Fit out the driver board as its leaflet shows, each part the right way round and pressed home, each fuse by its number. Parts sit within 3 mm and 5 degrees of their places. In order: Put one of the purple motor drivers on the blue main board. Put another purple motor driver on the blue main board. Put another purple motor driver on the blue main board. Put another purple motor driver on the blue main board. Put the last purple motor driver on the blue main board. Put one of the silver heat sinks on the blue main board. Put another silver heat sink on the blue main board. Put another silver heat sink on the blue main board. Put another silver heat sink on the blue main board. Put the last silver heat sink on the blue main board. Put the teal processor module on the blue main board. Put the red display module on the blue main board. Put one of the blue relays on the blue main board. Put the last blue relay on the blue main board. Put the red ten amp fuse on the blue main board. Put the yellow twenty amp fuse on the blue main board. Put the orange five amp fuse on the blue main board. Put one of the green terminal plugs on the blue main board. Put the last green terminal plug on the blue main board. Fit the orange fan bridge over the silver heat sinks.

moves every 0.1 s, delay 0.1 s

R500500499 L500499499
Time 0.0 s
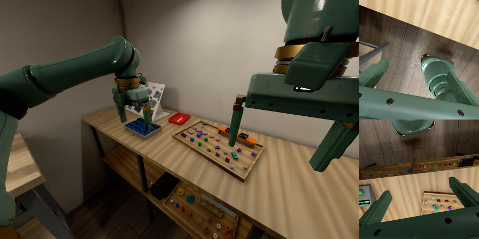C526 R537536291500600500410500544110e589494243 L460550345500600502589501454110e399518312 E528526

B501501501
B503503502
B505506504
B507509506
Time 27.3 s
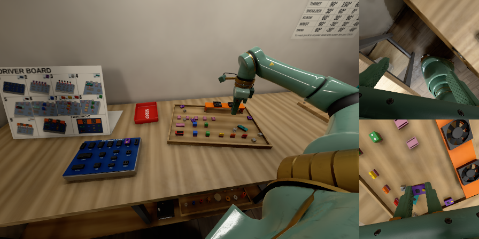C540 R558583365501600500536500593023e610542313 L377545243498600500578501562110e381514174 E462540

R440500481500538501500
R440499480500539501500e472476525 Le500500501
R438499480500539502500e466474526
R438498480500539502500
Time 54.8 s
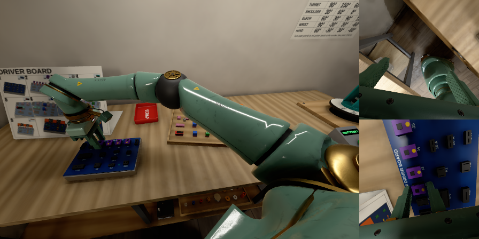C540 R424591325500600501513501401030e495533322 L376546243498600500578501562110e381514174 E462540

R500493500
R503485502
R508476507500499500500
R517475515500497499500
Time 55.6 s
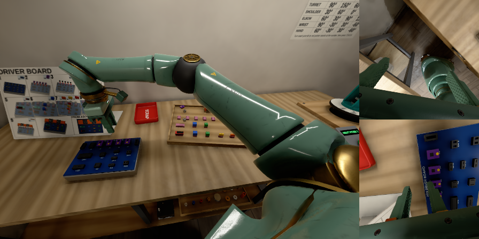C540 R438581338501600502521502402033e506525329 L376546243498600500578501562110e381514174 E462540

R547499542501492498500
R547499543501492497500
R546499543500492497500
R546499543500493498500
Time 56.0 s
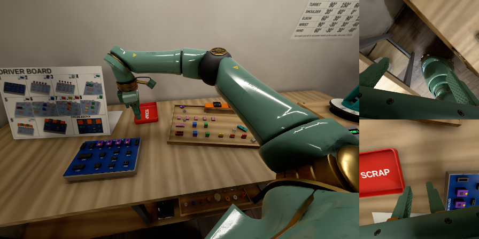C540 R458580357504600503534502406028e523524337 L376546243498600500578501562110e381514174 E462540

R546500542501493498500
R546500542501492497500
R546499541501492497500
R546501541501492498500
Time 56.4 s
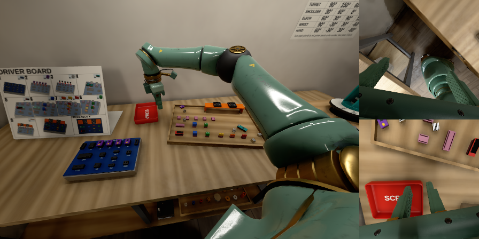C540 R478580376506600504545501411028e537523340 L376546243498600500578501562110e381514174 E462540

R545506541501492498500
R543514538501493497500
R539522535501494498500
R530525528501495498500
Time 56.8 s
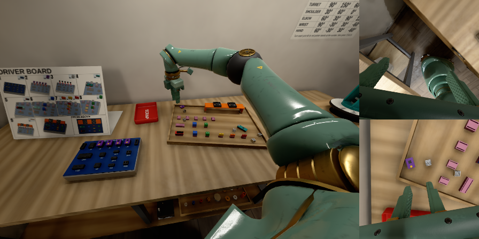C540 R498585393509599506554500416028e545525342 L376546243498600500578501562110e381514174 E462540

R519523518501496499500
R510516509
R504508504
R501503501501500499500
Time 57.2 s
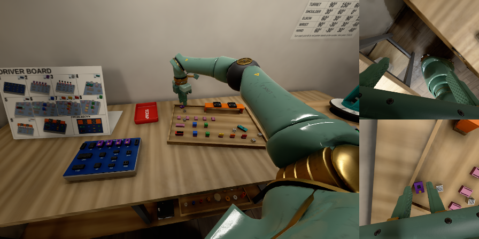C540 R505594401509599507558500419028e547531342 L376546243498600500578501562110e381514174 E462540

R499501499
hold
hold
hold
R500499500500500500472
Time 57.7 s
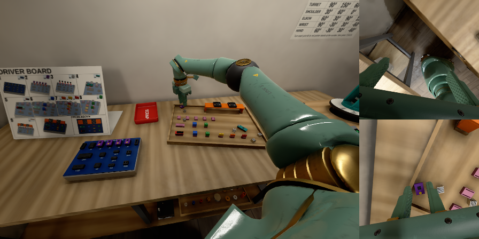C540 R505594401510599507558500419028e546531343 L376546243498600500578501562110e381514174 E462540

R500500500
R501502500
R501503500
R501504501
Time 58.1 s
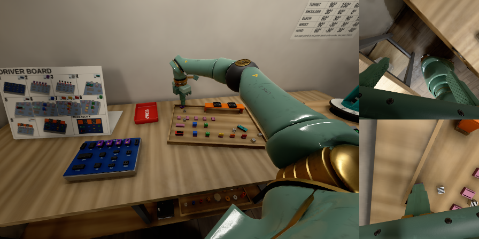C540 R505595401510599507558500419000e546532343 L376546243498600500578501562110e381514174 E462540

R501505501
R501504500
R501502500
R500501499
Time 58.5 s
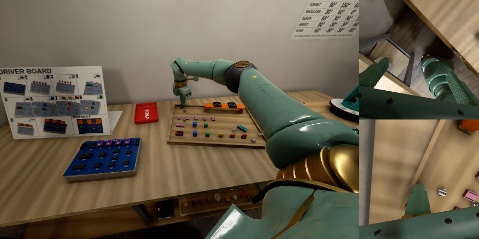C540 R506597401510599507558500419000e546533343 L376546243498600500578501562110e381514174 E462540

R499501497
R498501495
R497501493
R497501493
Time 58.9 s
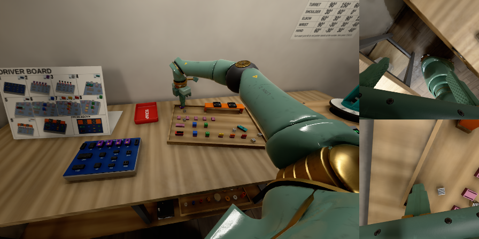C540 R505597400510599507558500419000e546533343 L376546243498600500578501562110e381514174 E462540

R498501494
R499500496
R499500498500500500528
R500497499
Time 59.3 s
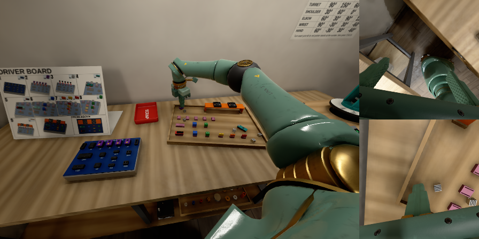C540 R504597398510599507558500419000e548532343 L376546243498600500578501562110e381514174 E462540

R500494499
R498492498
R497493497
R497495498
